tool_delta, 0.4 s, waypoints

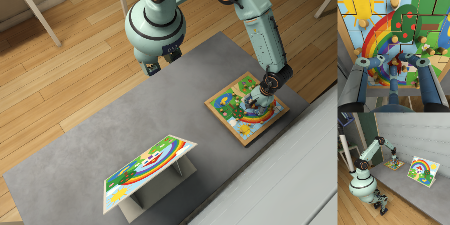R 380 896 444, 1 100 2, -12 -1 99, 27, tips 0 -21 147, 19 11 147, -19 11 147. Base. Camera 932, -2 91 42, 100 2 0

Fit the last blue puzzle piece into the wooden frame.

R500500441500500500499t500500500i500500500m500500500 B500500500
